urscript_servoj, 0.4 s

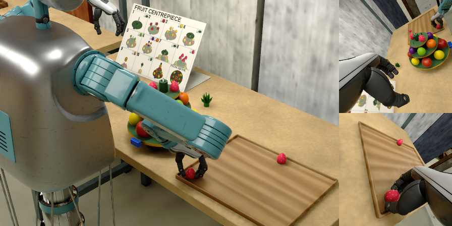R joints 48 58 -95 131 14 -100 132, 312 -294 886, 0 0 -100, 64 -77 0, 28, tips 15 25 125, 21 69 125, 4 67 125. L joints 65 54 -36 107 90 -87 -13, 458 239 1184, 0 0 -100, -53 85 0, 55, tips 15 -12 124, 21 -81 125, 4 -82 125. Torso joints 405. Base. Camera -697 -1176 1897, 62 60 -51, 69 -73 -2
servoj([0.8413, 1.0117, -1.6524, 2.2831, 0.2531, -1.7475, 2.2954]) # right
rq_move(181) # right
set_thumb([0.015, 0.025, 0.125]) # right
set_index([0.021, 0.069, 0.125]) # right
set_middle([0.004, 0.067, 0.125]) # right
servoj([1.1285, 0.9365, -0.6271, 1.8646, 1.5707, -1.5162, -0.2272]) # left
rq_move(108) # left
set_thumb([0.015, -0.012, 0.124]) # left
set_index([0.021, -0.081, 0.125]) # left
set_middle([0.004, -0.082, 0.125]) # left
set_torso([0.405])
set_base([0.000, 0.000, 0.0000])

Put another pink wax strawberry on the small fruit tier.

servoj([0.8407, 1.0113, -1.6528, 2.2831, 0.2521, -1.7479, 2.2961]) # right
rq_move(228) # right
set_thumb([0.016, 0.037, 0.121]) # right
set_index([0.021, 0.063, 0.124]) # right
set_middle([0.004, 0.064, 0.124]) # right
set_middle([0.004, -0.081, 0.125]) # left
